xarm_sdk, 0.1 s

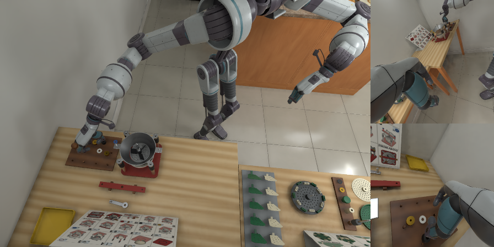R -70 -899 80, 1 -1 -100, 0 -100 1, 21, tips 24 28 133, 25 86 135, 9 54 93. L 414 23 226, -2 -2 -100, 2 100 -2, 23, tips 21 -28 153, 22 -88 154, 9 -54 93. Base. Camera 552 -855 1113, -36 34 -87, 64 77 3
right.set_servo_cartesian([-70.4, -898.9, 80.4, 179.7, -0.4, 0.0])
right.set_gripper_position(150)
right.move_thumb(23.5, 28.4, 133.3)
right.move_index(25.2, 85.6, 135.3)
right.move_middle(8.5, 53.9, 93.4)
left.set_servo_cartesian([413.9, 23.1, 225.6, -178.9, -1.3, 178.8])
left.set_gripper_position(165)
left.move_thumb(21.5, -27.9, 153.0)
left.move_index(22.1, -88.5, 154.2)
left.move_middle(8.6, -54.3, 92.9)
base.move(0.0, 0.0, 0.0)

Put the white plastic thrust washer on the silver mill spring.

right.set_servo_cartesian([-73.5, -900.5, 72.5, 179.4, -0.3, -0.1])
right.set_gripper_position(133)
right.move_thumb(24.1, 29.8, 132.8)
right.move_index(25.6, 84.1, 134.9)
right.move_middle(8.5, 53.9, 91.9)
left.set_servo_cartesian([414.1, 23.4, 225.5, -179.0, -1.3, 178.8])
left.set_gripper_position(166)
left.move_thumb(21.3, -27.6, 153.1)
left.move_index(21.8, -88.5, 154.2)
left.move_middle(8.5, -54.2, 92.6)
